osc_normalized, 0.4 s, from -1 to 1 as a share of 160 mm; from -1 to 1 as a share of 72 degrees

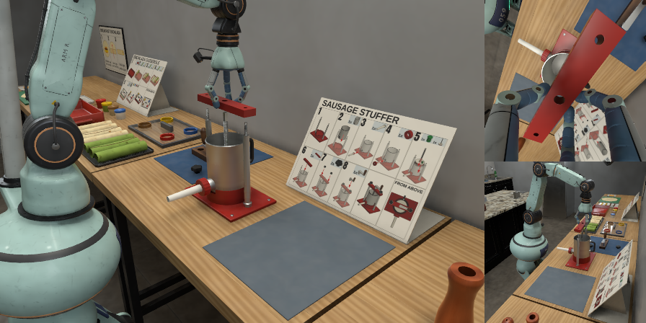R 422 -62 297, -5 1 -100, 100 -1 -5, 37, tips 0 -35 147, 15 16 143, -15 16 143. Base. Camera -196 -913 566, 57 72 -40, 78 -62 -3

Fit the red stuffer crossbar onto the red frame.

[-0.003, 0.001, -0.034, -0.004, -0.021, 0.000, 0.67, 0.000, 0.014, -0.005, 0.001, -0.015, -0.004, -0.003, -0.014, -0.003, 0.000, 0.000, 0.000]
